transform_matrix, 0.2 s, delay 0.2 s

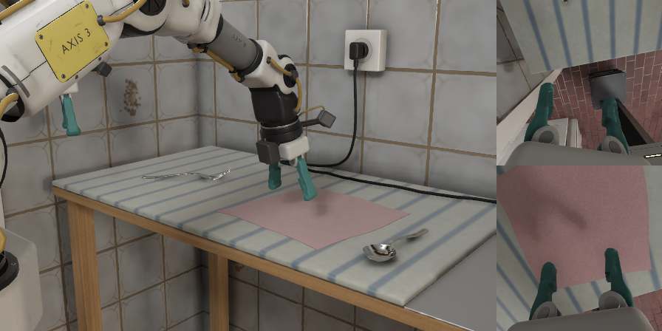R 634 -120 56, 23 -4 -97, -17 -98 0, 72. L 471 286 137, 9 -5 -99, -43 -90 0, 72. Camera -87 -669 320, 72 65 -24, 67 -75 -1
right matrix: 0.958 -0.175 0.227 0.634 -0.169 -0.985 -0.045 -0.120 0.231 0.004 -0.973 0.056; gripper: 0.072
left matrix: 0.898 -0.431 0.090 0.471 -0.428 -0.903 -0.046 0.286 0.101 0.003 -0.995 0.137; gripper: 0.072

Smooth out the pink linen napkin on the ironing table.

right matrix: 0.944 -0.198 0.265 0.669 -0.191 -0.980 -0.054 -0.112 0.270 0.000 -0.963 0.035
left matrix: 0.896 -0.435 0.094 0.470 -0.433 -0.901 -0.041 0.286 0.102 -0.004 -0.995 0.137
